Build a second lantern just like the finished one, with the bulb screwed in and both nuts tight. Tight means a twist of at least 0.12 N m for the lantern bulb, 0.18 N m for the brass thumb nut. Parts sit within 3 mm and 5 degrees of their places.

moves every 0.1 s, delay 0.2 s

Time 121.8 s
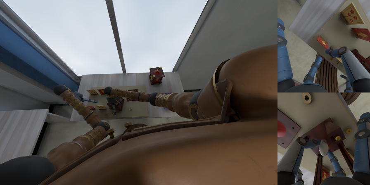C564 R435757338500600500400500493040t500470678i641500662m500530678r355500659e534667311 L360724323500600500496500600024t500522679i645500658m500479679r355500658e439673257

R502499499500501501500
Rt500504500m500496500
R501500499500501500500t500504500m500496500
Rt500504500m500496500
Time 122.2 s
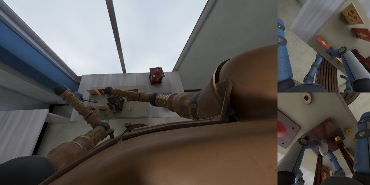C564 R435757338499600500400499493033t500474678i641500662m500526678r356500659e534667310 L360724323500600500496500600024t500522679i645500658m500479679r355500658e439673257

R500500500500502500500t500501499m500498499
Rt500506496i502500498m500490495r501500501
R501500500500502500500t500512493i498500502m500483490r505500504
R501500500500503500500t500514493i494500504m500482490r509500507
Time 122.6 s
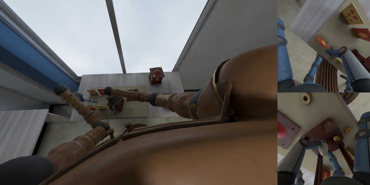C564 R434757338500600500400500495031t500475679i641500662m500525679r356500659e533667310 L360724324500600500496500600024t500522679i645500658m500479679r355500658e439673257

R501500499500503500500i493500505r509500507
R501500499500502501500i493500505m499483491r508500506
R501500499500502501500i492500505r508500505
R501500499500503500500i492500505m498483491r508500505
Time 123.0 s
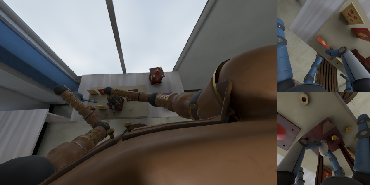C564 R435757338500600500400500499028t500476678i634500667m501523677r365500667e533667310 L360724324500600500496500600024t500522679i645500658m500479679r355500658e439673257

R501500499500503500500i492500505r508500505
R501500499500503500500i492500504r508500505
R501500499500503500500
hold
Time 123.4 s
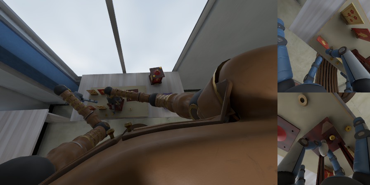C564 R435757338500600499400500504028t500476678i624500673m502523677r375500673e533667309 L360724323500600500496500600024t500522679i645500658m500479679r355500658e439673257

R501500499500502500500i495500502m496483491r502500501
hold
R501500499500501501500
R501500499500501501500
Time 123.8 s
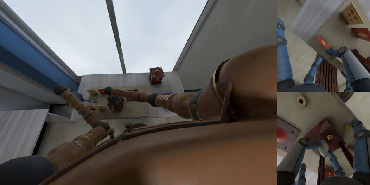C564 R435757338500600499400500506028t500476678i618500676m502523677r379500675e533667309 L360724323500600500496500600024t500522679i645500658m500479679r355500658e439673257

R501500499500502500500
hold
hold
R501500499500501500500i499500501m495483491r501500500
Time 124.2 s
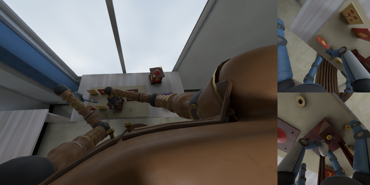C564 R435757338500600499400500508028t500476678i617500676m502523677r379500675e533667309 L360724323500600500496500600024t500522679i645500658m500479679r355500658e439673257

R501500499500502501500
hold
R501500499500501500500t501513494m495483491r503500501
R501500499500502500500
R501500499500503500500e499498504
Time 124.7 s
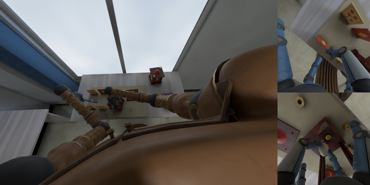C564 R435757338499600499400499509028t500476678i616500677m502524677r381500676e533667309 L360724323500600500496500600024t500522679i645500658m500479679r355500658e439673257

R500500498501503500500
hold
R501500499500501501500
R501499499500500500500t501513493m494483491r501500501
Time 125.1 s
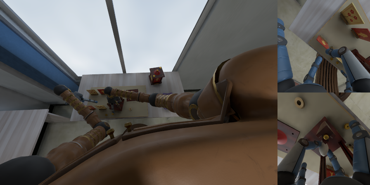C564 R435757338500600500401500512028t500476678i616500677m501523678r383500677e533667309 L360724323500600500496500600024t500522679i645500658m500479679r355500658e439673257

hold
hold
hold
hold
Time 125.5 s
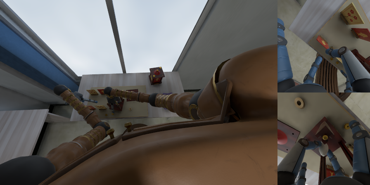C564 R435757338500600500401500512028t500476678i616500677m501524678r383500677e533667309 L360724323500600500496500600024t500522679i645500658m500479679r355500658e439673257

Rt501510495m496486493 L500499497
Rt500504498m498494498 L499499495
Rt500499500m500501500 L498498494
R501498499t500499500m500501500 L497498494500500499500
R501494499t500498500m500502500 L496499493
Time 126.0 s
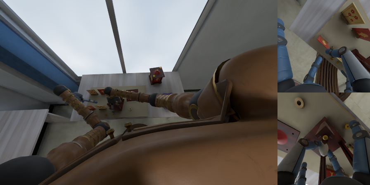C564 R435757338500600500401500512028t500476678i616500677m501524678r384500677e533667309 L360724323500600500496500600024t500522679i645500658m500479679r355500658e439673257

R501489500m500502499 L497499493500500499500
R502483501t500497499m500503499 L497498493500500499500
R502478500i504500498m500503500r496500498 L496498492
R501474499t500497500i517500491m499503501r484500491 L496498492500500499500
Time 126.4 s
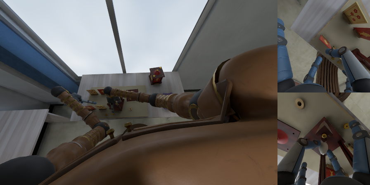C564 R435754338500600500401500512033t500473678i616500677m501526678r384500677e534667309 L358724320501600500496500600024t500522679i645500658m500479679r355500658e438673257

R500471499t500498501i523500486r479500487 L496498492
R500468498i520500486m499502501r480500487 L496499492500500499500
R501468496i513500491r485500489 L495499491
R501472490500502500500i509500493r490500492 L496499491500500499500
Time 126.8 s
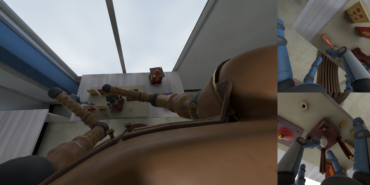C564 R434744338500600500401500512039t500470678i630500670m500529678r372500671e535667310 L356723317503600500496500600024t500522679i645500658m500479679r355500658e437673257

R500477482500505500500i506500495r494500495 L497498492
R499482474500507499500i503500497r496500497e497502495 L498498492
R498488470500509499500i502500498e496502493 L497499493
R494497468500512500500 L497499495500500499500
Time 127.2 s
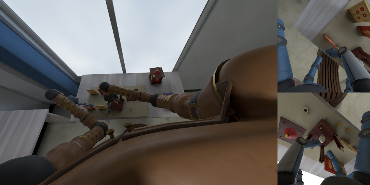C564 R434731334499600501401499516041t500470679i644500659m500530679r356500659e536668308 L353723313504600500496500600024t500522679i645500658m500479679r355500658e436673256

R489504468500514500500 L499499496
R487510469501515499500
R488514472502516499500 L501499499
R490520477502516499500
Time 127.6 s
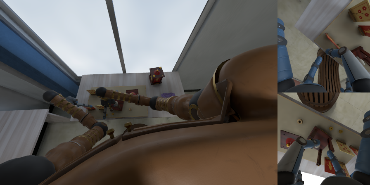C564 R431730321500600501406500533041t500470679i646500657m500530679r354500658e533670303 L352723311505600500496500600024t500522679i645500658m500479679r355500658e435673257

R491524482503515499500
R493527488505512498500
R495528492505508498500
R497527496505504498500
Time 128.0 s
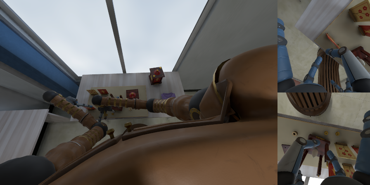C564 R426738311503600504417501555041t500470679i646500657m500530679r354500658e527670299 L352723311505600500496500600024t500522679i645500658m500479679r355500658e435673257

R499525499505501497500
R501523500504500497500
R502522499504500498500
R502520498503500499500
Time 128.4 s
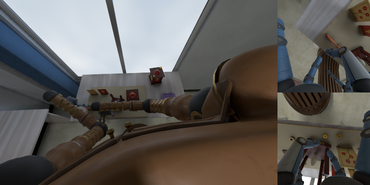C564 R424752309510599512422500562041t500470679i646500657m500530679r354500658e520668299 L352723311505600500496500600024t500522679i645500658m500479679r355500658e435673257

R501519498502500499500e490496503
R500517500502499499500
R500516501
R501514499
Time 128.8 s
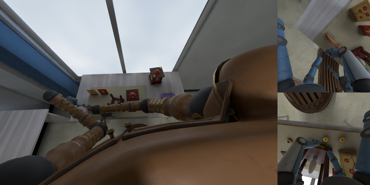C564 R424761309513598517422500562041t500470679i646500657m500530679r354500658e515666299 L352723311505600500496500600024t500522679i645500658m500479679r355500658e435673257

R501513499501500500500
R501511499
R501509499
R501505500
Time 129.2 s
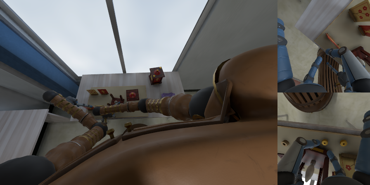C564 R424767309514597518421500562041t500470679i646500657m500530679r354500658e513665298 L352723311505600500496500600024t500522679i645500658m500479679r355500658e435673257

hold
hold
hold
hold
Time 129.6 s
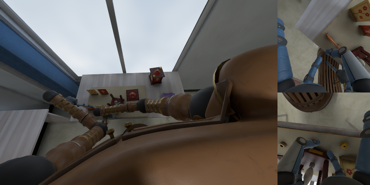C564 R424770309514597518421500562041t500470679i646500657m500530679r354500658e512665298 L352723311505600500496500600024t500522679i645500658m500479679r355500658e435673257

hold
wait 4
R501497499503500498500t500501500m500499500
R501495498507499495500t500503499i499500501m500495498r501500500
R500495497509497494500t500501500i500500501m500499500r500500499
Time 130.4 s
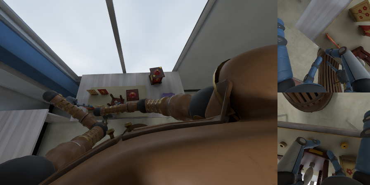C564 R424770309515597520421500562041t500470679i646500657m500530679r354500658e511665298 L352723311505600500496500600024t500522679i645500658m500479679r355500658e435673257

R501495496508496494500r499500499
R502495497508496494500
R503496498508495494500
R503497497508494495500
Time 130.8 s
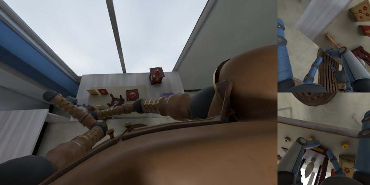C564 R424768309522592533418500557038t500471679i645500658m500529678r353500657e504662296 L352723311505600500496500600024t500522679i645500658m500479679r355500658e435673257

R504497496507494496500i501500499
R505498496507493496500
R506499496507492496500
R508501496508490496500i502500498
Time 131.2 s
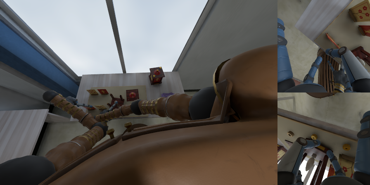C564 R425767308525587544414499550038t500471679i645500659m500529678r354500657e501661294 L352723311505600500496500600024t500522679i645500658m500479679r355500658e435673257

R510502497508488496500
R511501498507487497500
R512500499506487498500e515506504
R513500500506487499500
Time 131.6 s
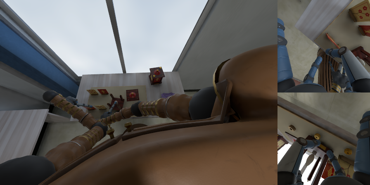C564 R429767307522579557406500535038t500471679i644500659m500529678r354500657e502662292 L352723312505600500496500600024t500522679i645500658m500479679r355500658e435673257

R513500500505487499500
R511500500503488499500
R510500500502489500500
R509501500502489500500
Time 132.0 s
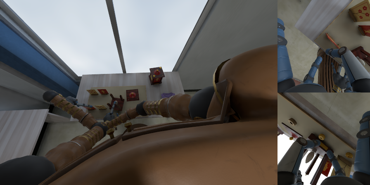C564 R433767308511575566401500516038t500471679i644500659m500529678r354500657e510666293 L352723312505600500496500600024t500522679i645500658m500479679r355500658e435673257

R510503500502489500500
R510504500502489500500
R510504501502489501500
R510504501501489501500e518500513
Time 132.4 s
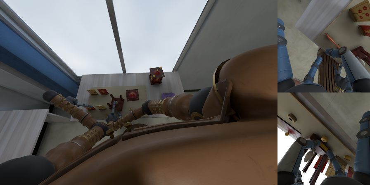C564 R436768308498573569400500496038t500471679i644500659m500529678r354500657e523670296 L352723312505600500496500600024t500522679i645500658m500479679r355500658e435673257

R509504501501490500500
R506502501501494500500
R502501500500498500500
hold
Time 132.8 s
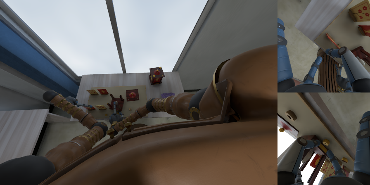C564 R439770308488572569402500483038t500471679i644500659m500529678r354500657e528670300 L352723312505600500496500600024t500522679i645500658m500479679r355500658e435673257

hold
hold
R502500500
R502502500
R502504499
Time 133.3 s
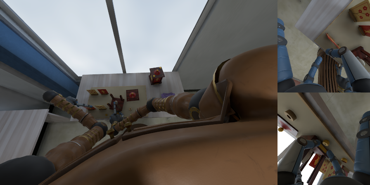C564 R439771309487572568402500482038t500471679i644500659m500529678r354500657e529670301 L352723312505600500496500600024t500522679i645500658m500479679r355500658e435673257

R502505499
R501505499
R501505500
R501505500
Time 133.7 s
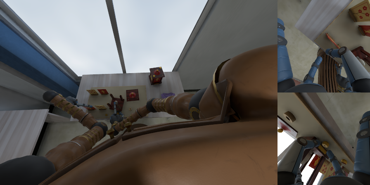C564 R440773308488572569402500482038t500471679i644500659m500529678r354500657e529670300 L352723311505600500496500600024t500522679i645500658m500479679r355500658e435673257

R501504499
R501503499
R501502500
R501501500499500500500
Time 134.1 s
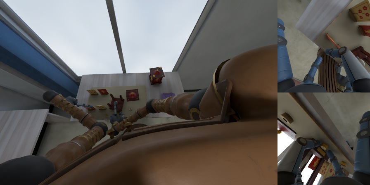C564 R439775308488572569402500482038t500471679i644500659m500529678r354500657e528670299 L352723311505600500496500600024t500522679i645500658m500479679r355500658e435673257

hold
hold
Rt500499500m500496500r497500497
Rt500506500
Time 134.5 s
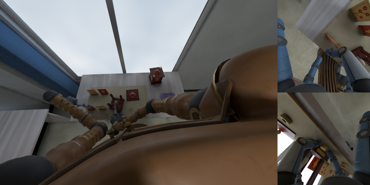C564 R439775309488572568402500482038t500471679i644500659m500529678r354500657e528670299 L352723312505600500496500600024t500522679i645500658m500479679r355500658e435673257

hold
Rm501496500r498500498
Rm500496500
Rm500496500
Rm500496500
